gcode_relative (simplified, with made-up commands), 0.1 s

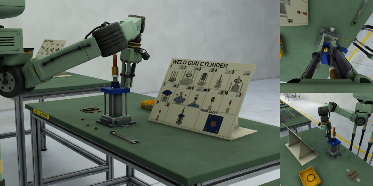R 699 29 174, -10 10 -99, -95 -32 7, 19. Base. Camera -193 -1353 408, 56 81 -17, 82 -57 0

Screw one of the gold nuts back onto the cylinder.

G91 G1 X0.4 Y0.8 Z-0.3 A1.1 B-1.7 C12.3 S18.9
